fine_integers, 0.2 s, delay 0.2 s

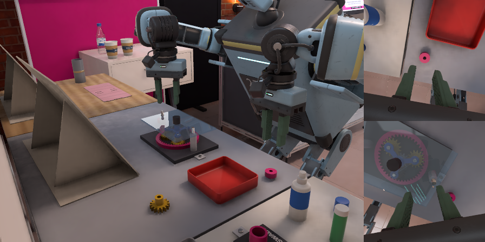R 480 -58 117, 0 0 -100, 65 -76 0, 41. L 413 299 106, 0 0 -100, 3 -100 0, 30. Base. Camera 912 724 413, -48 -79 -38, -84 54 -4
47958,-5830,11715,29463,10858,-43,4149,41258,29864,10578,-31411,-429,-22,3001,0,0,0

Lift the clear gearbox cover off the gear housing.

49231,263,11330,31385,1793,43,4449,41258,29839,10623,-31424,-457,-46,3001,-17,0,1
